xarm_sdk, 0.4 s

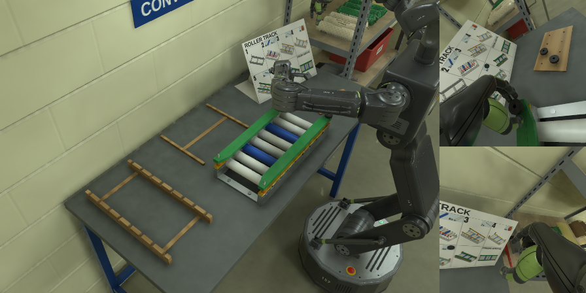R 563 -265 352, 0 0 -100, 77 -64 0, 34, tips 15 13 124, 15 81 126, 6 44 74, -10 40 66, -21 39 60. L 492 41 133, -1 -1 -100, -34 94 -1, 35, tips 16 -22 124, 24 -72 126, 6 -71 125, -10 -43 56, -22 -42 51. Base. Camera -158 1306 1156, 45 -55 -70, -77 -63 0
right.set_servo_cartesian([562.7, -265.5, 352.4, -179.9, 0.0, 50.1])
right.set_gripper_position(304)
right.move_thumb(15.4, 12.9, 124.4)
right.move_index(15.4, 80.6, 125.8)
right.move_middle(6.4, 43.8, 74.2)
right.move_ring(-9.6, 40.2, 65.9)
right.move_little(-21.1, 38.9, 59.6)
left.set_servo_cartesian([491.6, 41.2, 132.8, -179.6, -0.6, -160.2])
left.set_gripper_position(311)
left.move_thumb(15.5, -21.5, 124.3)
left.move_index(24.1, -72.4, 125.7)
left.move_middle(5.6, -70.8, 125.1)
left.move_ring(-10.0, -42.8, 56.3)
left.move_little(-21.8, -41.6, 51.2)
base.move(0.0, 0.0, 0.0)

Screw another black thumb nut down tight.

right.set_servo_cartesian([562.9, -265.6, 352.2, -179.9, 0.0, 50.1])
right.set_gripper_position(303)
right.move_thumb(15.4, 13.1, 124.4)
right.move_index(15.4, 80.4, 125.8)
right.move_middle(6.4, 44.0, 73.6)
right.move_ring(-9.7, 39.9, 65.1)
right.move_little(-20.7, 39.3, 59.7)
left.set_servo_cartesian([491.8, 41.1, 132.9, -179.6, -0.5, -160.2])
left.set_gripper_position(576)
left.move_thumb(15.6, -7.1, 124.3)
left.move_index(24.1, -86.4, 125.7)
left.move_middle(6.6, -86.9, 125.4)
left.move_ring(-9.9, -40.8, 63.9)
left.move_little(-21.7, -39.7, 55.3)
